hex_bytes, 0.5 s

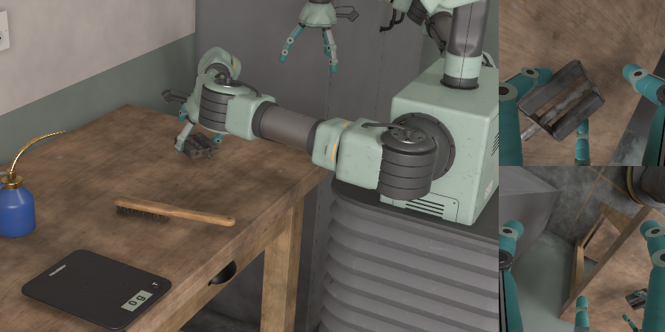R 196 659 2020, 0 100 0, -49 0 -87, 142, tips 0 -82 147, 71 41 147, -71 41 147. L -103 796 1808, -26 88 41, -46 -48 74, 90, tips 0 62 147, 43 -23 147, -43 -24 147. Camera 847, 2 43 90, 100 -4 0

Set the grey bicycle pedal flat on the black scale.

800800800800800800000800800800800800800800800800AA9769415800800800784800800800800800800800800800
